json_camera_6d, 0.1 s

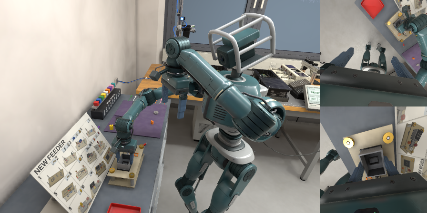R -173 267 1004, -5 88 48, -99 -11 10, 55. L 43 1 724, -5 87 48, -41 -46 79, 110. Base. Camera 824, 5 -87 -48
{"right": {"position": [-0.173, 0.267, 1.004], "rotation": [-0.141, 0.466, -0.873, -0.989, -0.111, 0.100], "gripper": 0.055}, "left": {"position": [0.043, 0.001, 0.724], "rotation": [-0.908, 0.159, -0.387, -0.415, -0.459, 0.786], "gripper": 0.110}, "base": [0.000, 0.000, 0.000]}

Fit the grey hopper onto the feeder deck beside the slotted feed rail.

{"right": {"position": [-0.173, 0.270, 1.006], "rotation": [-0.143, 0.467, -0.873, -0.988, -0.114, 0.102], "gripper": 0.045}, "left": {"position": [0.043, 0.001, 0.724], "rotation": [-0.909, 0.159, -0.386, -0.415, -0.459, 0.786], "gripper": 0.110}, "base": [0.000, 0.000, 0.000]}
